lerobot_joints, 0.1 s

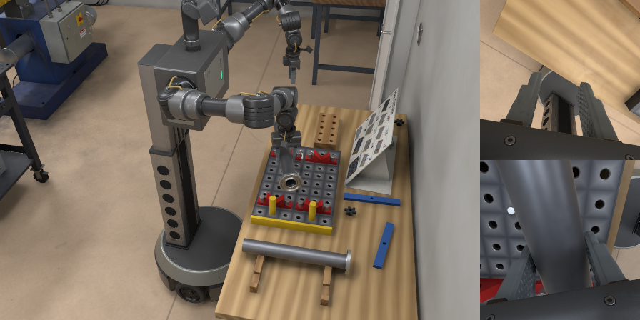R joints 106 21 -112 114 -70 7 71, 471 -150 1031, 1 0 -100, -94 -34 0, 51. L joints 127 61 -124 135 -77 11 5, 376 383 1083, 0 0 -100, 42 -91 0, 39. Torso joints 815. Base. Camera 767 -1583 2238, -25 73 -64, 95 30 -3
{"right_j1.pos": 106.3, "right_j2.pos": 20.8, "right_j3.pos": -111.5, "right_j4.pos": 113.9, "right_j5.pos": -70.0, "right_j6.pos": 7.3, "right_j7.pos": 71.5, "right_grip.pos": 46, "left_j1.pos": 126.6, "left_j2.pos": 60.8, "left_j3.pos": -123.6, "left_j4.pos": 135.0, "left_j5.pos": -77.4, "left_j6.pos": 11.4, "left_j7.pos": 5.4, "left_grip.pos": 36, "t1.pos": 815.5, "forward.pos": 0.0, "left.pos": 0.0, "turn_left.pos": 0.0}

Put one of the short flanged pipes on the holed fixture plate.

{"right_j1.pos": 103.5, "right_j2.pos": 20.3, "right_j3.pos": -111.8, "right_j4.pos": 116.4, "right_j5.pos": -69.2, "right_j6.pos": 4.0, "right_j7.pos": 84.1, "right_grip.pos": 37, "left_j1.pos": 126.8, "left_j2.pos": 60.9, "left_j3.pos": -123.5, "left_j4.pos": 135.2, "left_j5.pos": -77.4, "left_j6.pos": 11.5, "left_j7.pos": 5.5, "left_grip.pos": 36, "t1.pos": 815.2, "forward.pos": -0.1, "left.pos": 0.0, "turn_left.pos": 0.0}
